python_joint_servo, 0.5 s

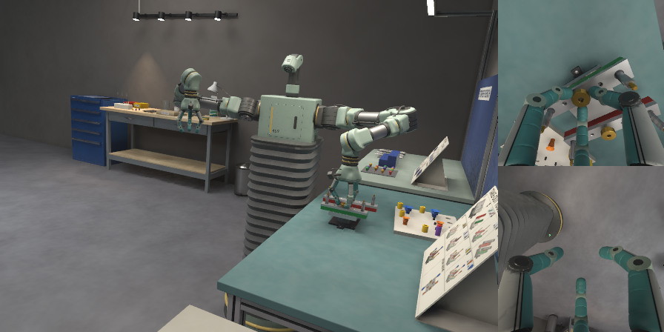R joints 124 88 -95 129 -128 145 -103, 283 -421 270, 0 0 -100, 1 -100 0, 63, tips 0 -39 147, 34 20 147, -34 20 147. L joints 105 60 -118 107 -113 87 -79, 456 353 95, 0 1 -100, -15 -99 -1, 29, tips 0 22 146, 17 -13 147, -22 -10 146. Torso joints 399. Base. Camera 1818 453 513, -92 -33 -23, -36 93 7
right.servo_j([2.163, 1.531, -1.656, 2.247, -2.226, 2.528, -1.805])
right.gripper.move(0.063)
right.move_thumb(0.000, -0.039, 0.147)
right.move_index(0.034, 0.020, 0.147)
right.move_middle(-0.034, 0.020, 0.147)
left.servo_j([1.829, 1.046, -2.067, 1.873, -1.976, 1.515, -1.371])
left.gripper.move(0.029)
left.move_thumb(0.000, 0.022, 0.146)
left.move_index(0.017, -0.013, 0.147)
left.move_middle(-0.022, -0.010, 0.146)
torso.move(0.399)
base.move(0.000, 0.000, 0.000)

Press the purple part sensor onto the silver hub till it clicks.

right.servo_j([2.162, 1.530, -1.657, 2.246, -2.226, 2.526, -1.804])
right.gripper.move(0.062)
right.move_thumb(0.000, -0.040, 0.147)
right.move_middle(-0.034, 0.019, 0.147)
left.servo_j([1.830, 1.046, -2.067, 1.870, -1.975, 1.516, -1.376])
left.gripper.move(0.042)
left.move_thumb(0.000, 0.028, 0.146)
left.move_index(0.025, -0.015, 0.147)
left.move_middle(-0.026, -0.015, 0.146)
